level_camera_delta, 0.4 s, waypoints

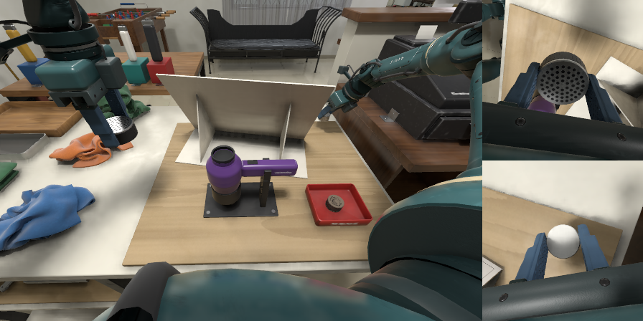R 319 379 643, -27 86 43, 86 1 51, 38. L -222 198 283, -1 100 0, -10 0 99, 56. Base. Camera 451, 0 70 71, 100 0 0

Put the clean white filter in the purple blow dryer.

R492359490500496500491 L500500500500500500491
